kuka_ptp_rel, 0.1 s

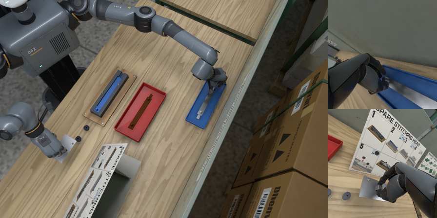R joints 75 98 -60 120 -99 68 -129, 506 -234 127, 0 0 -100, 100 -8 0, 2, tips 17 32 123, 24 56 125, 6 45 63, -14 43 56. L joints 74 55 -55 38 -135 83 -111, 722 474 42, -1 0 -100, -31 -95 0, 19, tips 17 -29 123, 25 -65 125, 6 -64 125, -13 -41 66. Torso joints 484. Base. Camera 932 -127 1140, -25 28 -93, 69 72 3

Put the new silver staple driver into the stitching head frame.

R: PTP_REL {A1 -0.02, A2 -0.05, A3 -0.02, A4 -0.07, A5 -0.02, A6 -0.01, A7 -0.03}
R: GRIP(0.0)
L: PTP_REL {A1 0.02, A2 -0.15, A3 -0.01, A4 -0.30, A5 -0.04, A6 -0.14, A7 -0.09}
L: GRIP(19.2)
